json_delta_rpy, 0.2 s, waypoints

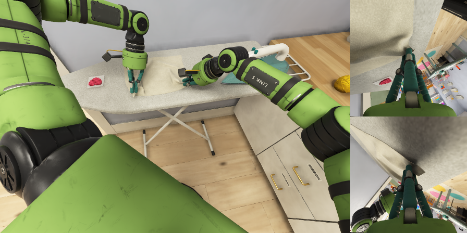R 502 254 908, 5 65 -76, -7 -75 -65, 4. L 347 405 908, -45 -8 -89, -30 -93 23, 4. Camera 110 41 1330, 45 31 -84, 56 -83 0

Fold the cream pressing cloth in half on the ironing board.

{"right": {"position": {"x": 0.2, "y": -14.5, "z": 51.0}, "rotation": {"roll": -0.1, "pitch": 0.0, "yaw": 0.1}, "grip": 0.00}, "left": {"position": {"x": -1.2, "y": -14.2, "z": 50.0}, "rotation": {"roll": 0.6, "pitch": -2.6, "yaw": -1.5}, "grip": 0.00}}
